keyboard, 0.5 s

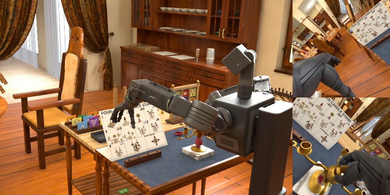R 345 718 1913, 1 100 -2, -60 3 80, 20, tips 13 24 104, 20 56 105, 6 56 105, -8 33 49, -18 34 44. L -74 513 1347, 0 100 0, 71 0 -70, 81, tips 13 10 103, 18 -89 104, 3 -90 105, -11 -90 102, -24 -88 86. Base. Camera 918, 1 28 96, 100 -3 0

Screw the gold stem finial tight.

R> d2 i1 e54 x15 ring 0 1 -1 little 0 1 -1 L> a1 s1
